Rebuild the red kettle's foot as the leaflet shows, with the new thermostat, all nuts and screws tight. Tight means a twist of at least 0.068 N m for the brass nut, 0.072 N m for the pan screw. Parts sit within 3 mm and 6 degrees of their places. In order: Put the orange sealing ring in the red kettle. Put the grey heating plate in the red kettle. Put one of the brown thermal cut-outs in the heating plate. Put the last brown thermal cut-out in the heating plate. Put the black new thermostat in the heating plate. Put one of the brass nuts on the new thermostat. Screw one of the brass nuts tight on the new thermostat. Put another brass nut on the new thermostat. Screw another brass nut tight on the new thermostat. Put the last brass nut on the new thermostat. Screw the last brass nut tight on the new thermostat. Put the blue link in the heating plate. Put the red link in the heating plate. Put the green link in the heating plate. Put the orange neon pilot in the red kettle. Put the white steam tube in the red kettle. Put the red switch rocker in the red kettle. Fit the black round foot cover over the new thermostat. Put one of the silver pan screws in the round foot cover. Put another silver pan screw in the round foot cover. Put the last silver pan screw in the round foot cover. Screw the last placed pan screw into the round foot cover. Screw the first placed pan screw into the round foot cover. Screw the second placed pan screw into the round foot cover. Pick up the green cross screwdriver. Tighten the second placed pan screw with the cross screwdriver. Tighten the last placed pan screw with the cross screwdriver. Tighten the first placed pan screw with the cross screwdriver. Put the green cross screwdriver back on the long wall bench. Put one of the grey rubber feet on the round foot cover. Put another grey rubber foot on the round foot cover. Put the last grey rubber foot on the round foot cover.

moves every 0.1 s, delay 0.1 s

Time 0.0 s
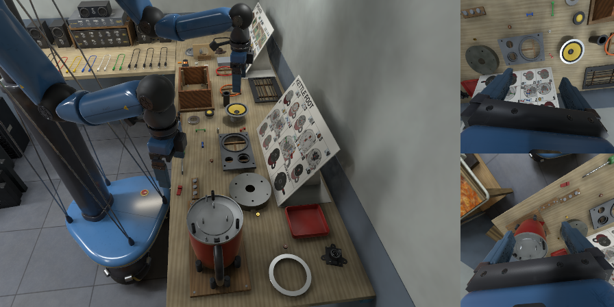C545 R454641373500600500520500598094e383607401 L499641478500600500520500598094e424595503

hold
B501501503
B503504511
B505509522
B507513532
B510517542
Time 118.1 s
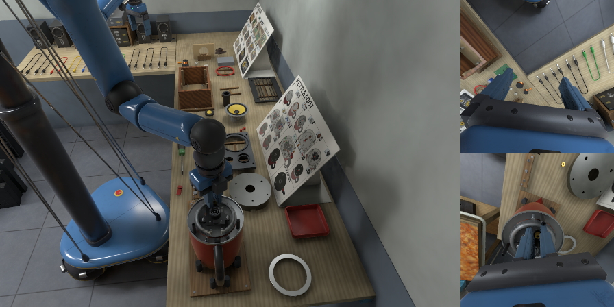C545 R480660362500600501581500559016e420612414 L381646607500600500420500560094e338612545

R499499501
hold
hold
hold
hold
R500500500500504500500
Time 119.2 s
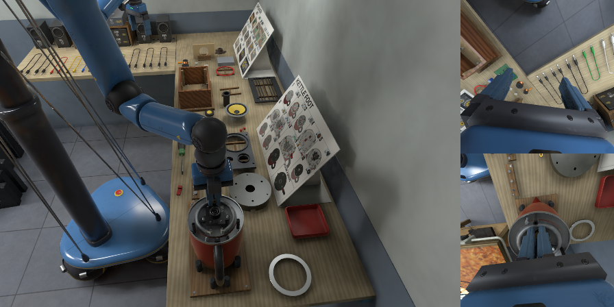C545 R480660363500600500600500507009e420612414 L381646608500600500420500560094e338612545

R502500499500555500500
R502500498500554499500
R502500498500554499500
R501500497500554500500
R501500497500551500515
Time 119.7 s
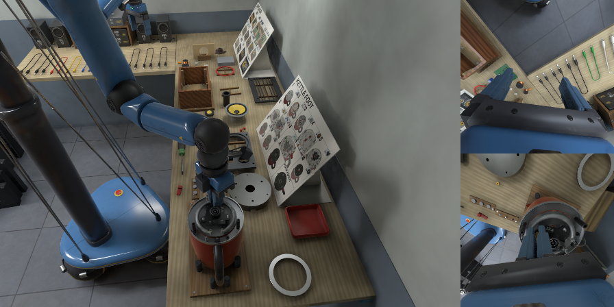C545 R482660362500600500556500417009e421611413 L381646608500600500420500560094e338612545

R500500498500532500504
hold
R500500499500501500500
hold
hold
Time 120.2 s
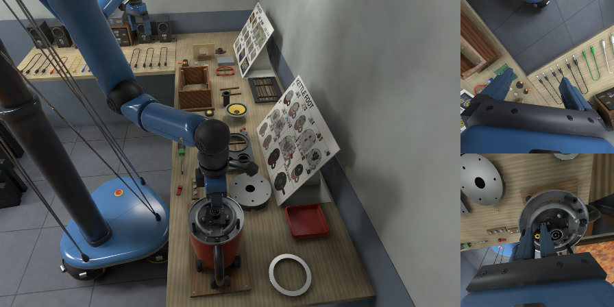C545 R482660361500600500510500401013e421611412 L381646608500600500420500560094e338612545

R500498501500496500500
R501493502500477500500
R502489504500456500503
R499491503500447500500
R496497501500446500500
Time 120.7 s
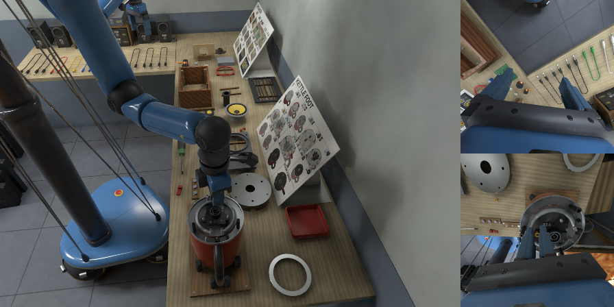C545 R482657362500600500544500410013e422611412 L381646608500600500420500560094e338612545

R496501500500446500500
R497502500500445500500
R497506501500446500500
R497509501500446500500
R497507500500445500500
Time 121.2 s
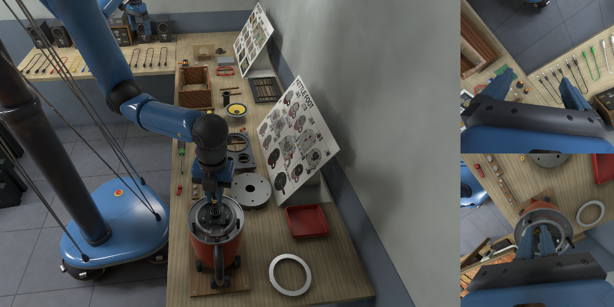C545 R481657363500600500600500493016e420612413 L381646608500600500420500560094e338612545

R497503499500449500500
R498501498500469500500
R500500498500489500500
hold
hold
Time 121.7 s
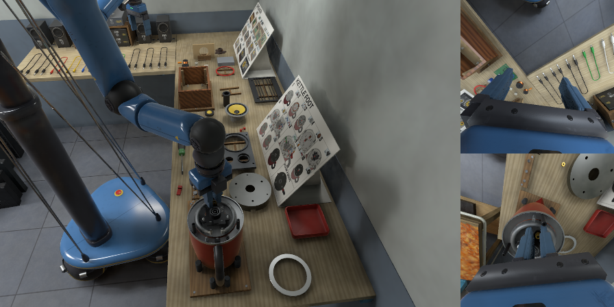C545 R480659362500600500581500559016e419612414 L381646608500600500420500560094e338612545

R500500501500501500484
hold
hold
hold
hold
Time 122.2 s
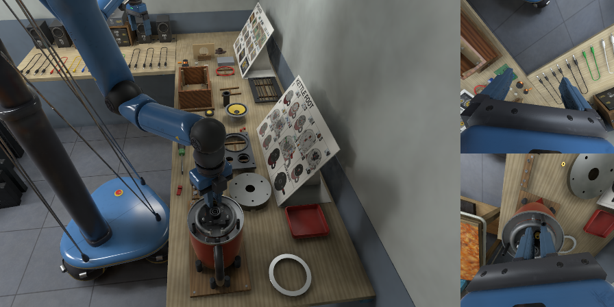C545 R480660363500600500581500559016e419612414 L381646608500600500420500560094e338612545

hold
R500500500500504500500
R501500500500523500500
R502500501500543500500
R503500500500553500500
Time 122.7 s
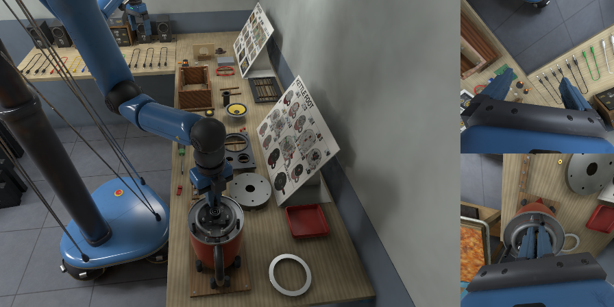C545 R480660363500600500589500545009e419612414 L381646608500600500420500560094e338612545

R503500500500555500500
R503500499500554500500
R503500499500554499500
R502500498500554499500
R502500498500555500500
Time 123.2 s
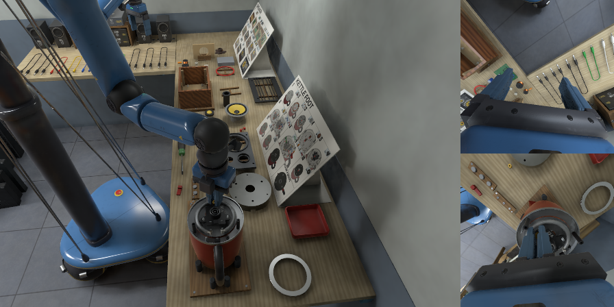C545 R481660363500600500585500447009e421611413 L381646608500600500420500560094e338612545

R501500497500555500500
R501500497500551500514
R500500498500531500504
R500500499499511500500
hold
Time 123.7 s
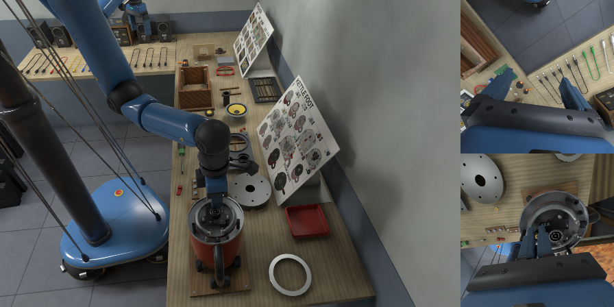C545 R482660361500600500512500401009e421611412 L381646608500600500420500560094e338612545

hold
hold
R500498501500496500500
R501493502500476500500
R501489504500455500503
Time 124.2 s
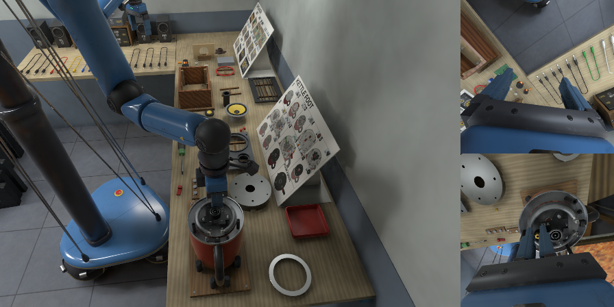C545 R482659362500600499517499402013e421611413 L381646608500600500420500560094e338612545

R499491503500447500500
R496497501501446500500
R496501500501446500500
R497502500500446500500
R497506501499446500500
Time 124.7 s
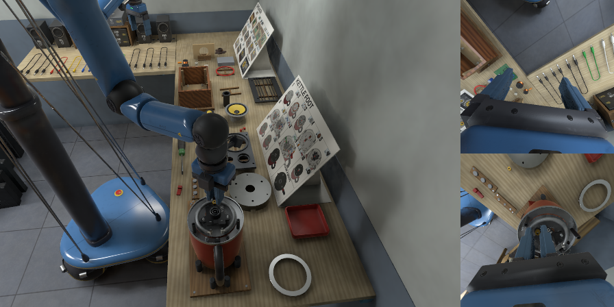C545 R481656363500600500593500462016e421611413 L381646608500600500420500560094e338612545

R497509501500446500500
R497507500500445501500
R498503498500449500500
R499501499500469500500
R499500499500489500500
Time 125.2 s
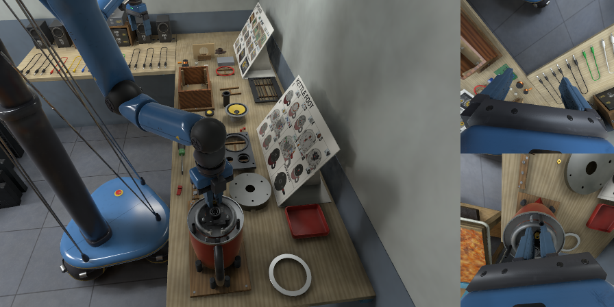C545 R480660363500600500583500555016e420612414 L381646608500600500420500560094e338612545

hold
hold
R500500500500501500484
hold
hold
R500499500
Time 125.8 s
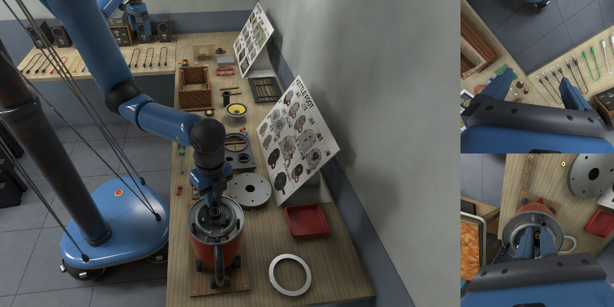C545 R480660362500600500581500558016e419612414 L381646608500600500420500560094e338612545

hold
hold
R500499500500503500500
R501499501500523500500
R502499501500544500500
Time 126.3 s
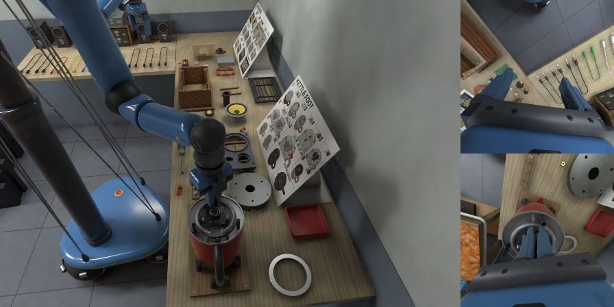C545 R480660362500600500582500557009e419612414 L381646608500600500420500560094e338612545

R503499501500553500500
R503499500500554500500
R503499499500554500500
R503499499499555500500
R502499499499554500500
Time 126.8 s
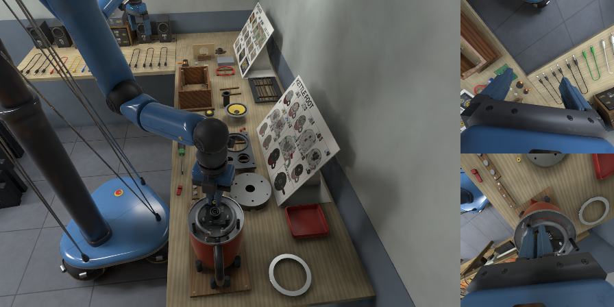C545 R481660363500600500594500466009e421612413 L381646608500600500420500560094e338612545

R501499498500554499500
R501499497500555499500
R501499497500551500515
R500499498500531500504
R500499499499510500500
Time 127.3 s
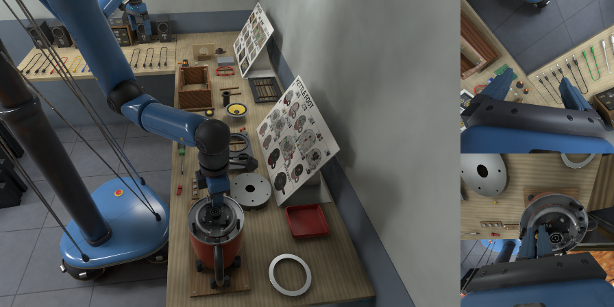C545 R482660362500600500519500402009e421611412 L381646608500600500420500560094e338612545

hold
R500501500500500500500
hold
R500499500500496500500
R500493502500477500500
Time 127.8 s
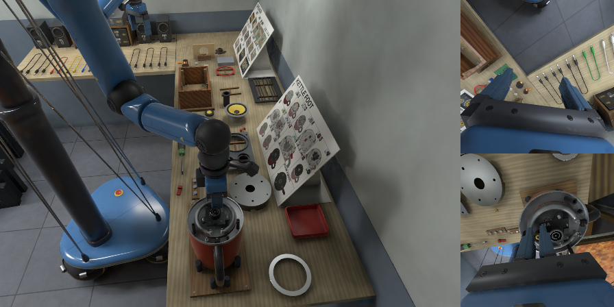C545 R482660361500600500510500401013e421611412 L381646608500600500420500560094e338612545

R501488504500456500503
R499491503500447500500
R496497501500446500500
R496501501500446500500
R497502501500445501500
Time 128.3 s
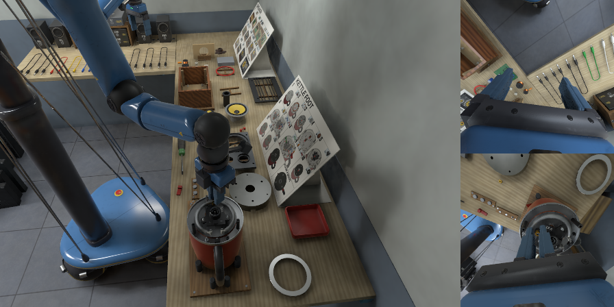C545 R482656363500600500576499435016e421611413 L381646608500600500420500560094e338612545

R497506501500445501500
R497509500500445500500
R497507499500446500500
R497503499500450500500
R498501499500469500500
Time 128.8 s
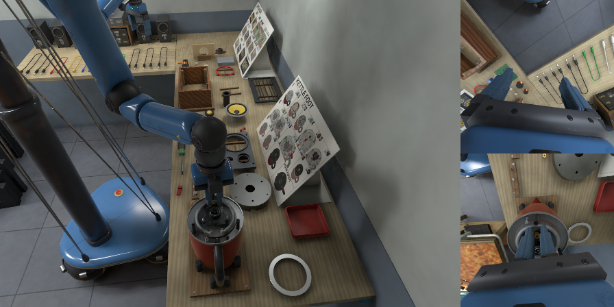C545 R480659363500600500594500534016e420612414 L381646608500600500420500560094e338612545

R500500499500489500500
hold
hold
R499500500
R499500500500500500484
hold
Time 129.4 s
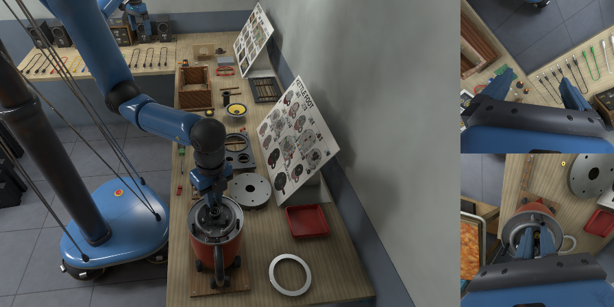C545 R480660362500600500581500559016e419612414 L381646608500600500420500560094e338612545

hold
hold
hold
R500499500
R500499500500504500500
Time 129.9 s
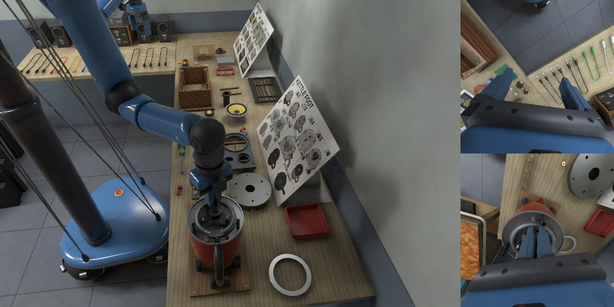C545 R480660362500600500581500559009e419612414 L381646608500600500420500560094e338612545

R501499501500523500500
R502499501500544500500
R502499501500553500500
R503499500500554500500
R503499499500554500500
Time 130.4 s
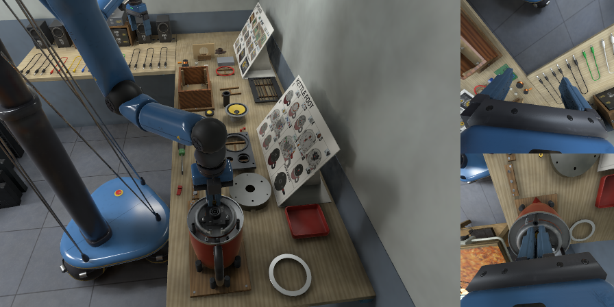C545 R480660363500600500600500507009e420612414 L381646607500600500420500560094e338612545

R502499499500554500500
R502499498500554500500
R502500498500555500500
R501500498500555499500
R500500497500551500515
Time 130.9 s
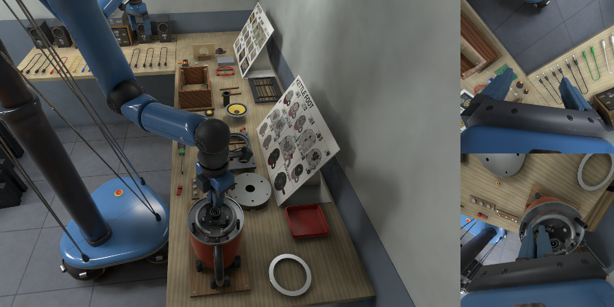C545 R482660362499600500556500417009e421611413 L381646608500600500420500560094e338612545

R500500498500531500504
R500500499499510500500
hold
R500498500500496500500
R501493502500477500500
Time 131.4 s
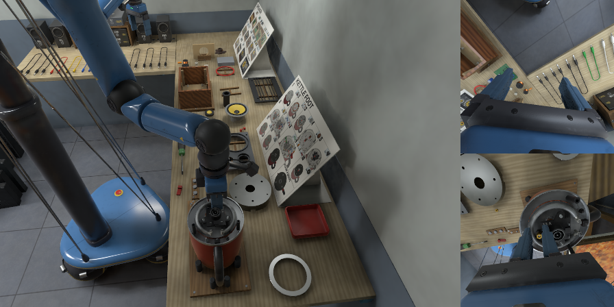C545 R482660361500600500510500401020e421611412 L381646608500600500420500560094e338612545

R502488503500456500503
R499492503500447500500
R496497502500446500500
R495500501500446500500
R497502500500445500500
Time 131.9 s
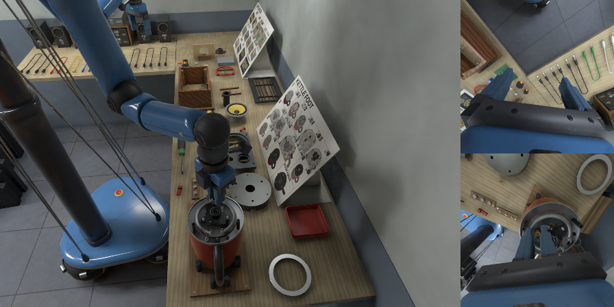C545 R482656363500600500576500435016e421611413 L381646608500600500420500560094e338612545

R497506500500445501500
R497509500500445501500
R497507500500446500500
R497504499500449500500
R499501499500469500500
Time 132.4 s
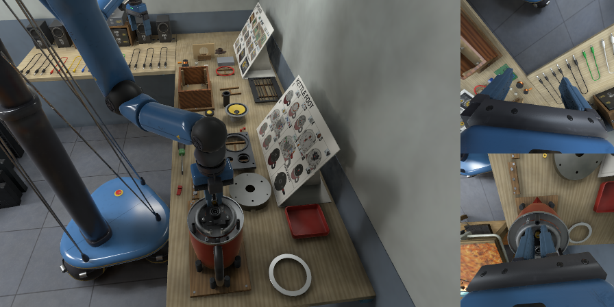C545 R480659363500600500594500534016e419612414 L381646608500600500420500560094e338612545

R500500499500490500500
hold
hold
hold
R499500500500500500484
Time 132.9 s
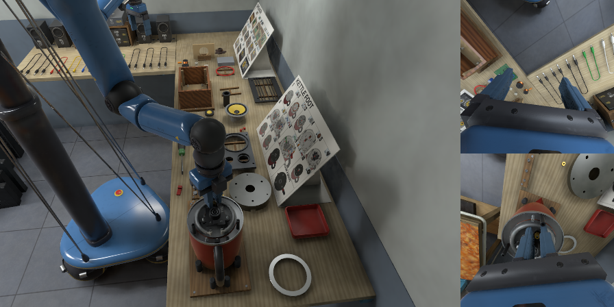C545 R480660362500600500581500559016e419612414 L381646607500600500420500560094e338612545

hold
hold
hold
hold
hold
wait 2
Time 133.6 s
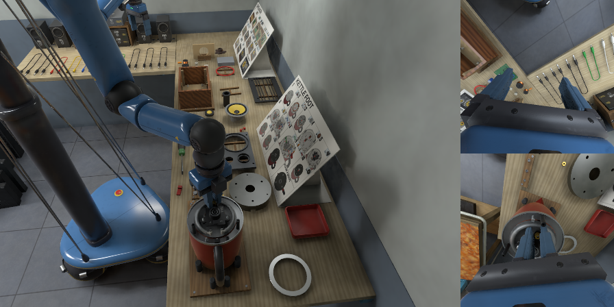C545 R479660362500600500581500559014e419612414 L381646608500600500420500560094e338612545

hold
hold
R501499500500504500500
R502499500500523500500
R502499501500543500500
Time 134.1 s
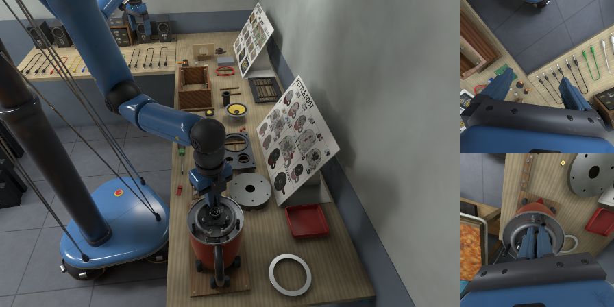C545 R480660362500600500585500552009e419612414 L381646608500600500420500560094e338612545

R502499500500553500500
R503499500500555500500
R503500499500554499500
R502499499500554499500
R502500498500555500500
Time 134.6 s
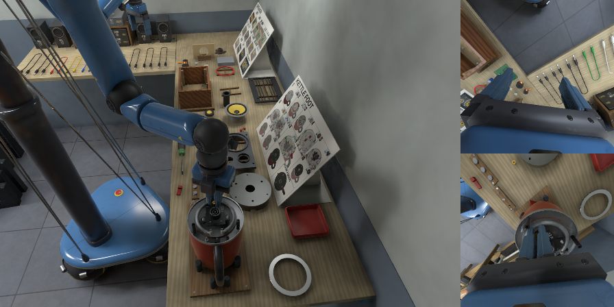C545 R481660363500600500590500456009e420612413 L381646608500600500420500560094e338612545

R502500498500554500500
R501500497500554500500
R500500497500551500515
R500500498499531500504
R500500499499510500500
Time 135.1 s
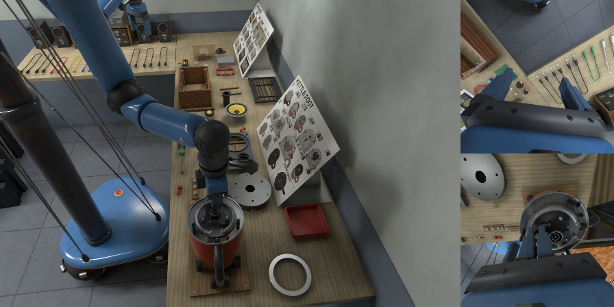C545 R482660361500600500514500401009e421611412 L381646608500600500420500560094e338612545

R500500500500502500500
hold
hold
R500500499
hold
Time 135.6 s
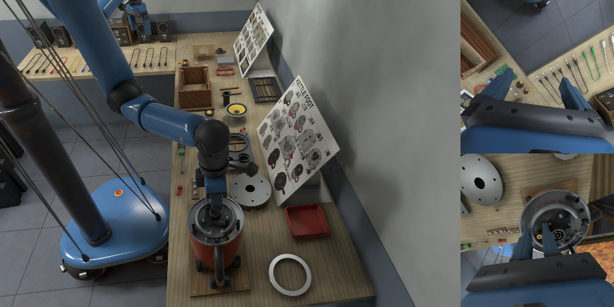C545 R482660362500600500510500400015e421611412 L381646608500600500420500560094e338612545

R500498500500496500500
R501492502500476500500
R501488504500456500503
R499491503500447500500
R496497501500446500500
